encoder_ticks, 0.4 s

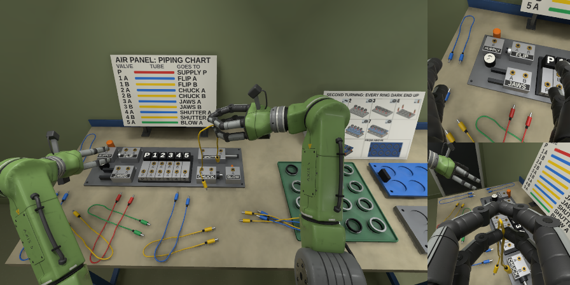R joints 5 -18 88 61 102 -113 80, 534 -6 380, 32 88 -34, 94 -34 0, 0, tips 19 -6 147, 18 7 147, -18 11 149, -18 -2 144. L joints 34 -37 85 74 44 -90 97, 540 419 231, 75 15 -64, 20 -98 0, 126, tips 18 74 147, 18 -74 147, -18 -74 147, -18 74 147. Torso joints 771. Base. Head 0 46. Camera 113 -1 739, 70 0 -72, 0 -100 0
2099,1848,3044,2744,3208,766,2960,0,19,-6,147,18,7,147,-18,11,149,-18,-2,144,2437,1632,3019,2889,2552,1022,3151,126,18,74,147,18,-74,147,-18,-74,147,-18,74,147,771,0,0,2048,2048,2568

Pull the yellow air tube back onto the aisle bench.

2099,1848,3044,2744,3208,766,2960,0,19,-1,145,18,0,144,-18,0,144,-18,0,144,2436,1632,3019,2889,2552,1022,3151,126,18,74,147,18,-74,147,-18,-74,147,-18,74,147,771,0,0,2048,2048,2568
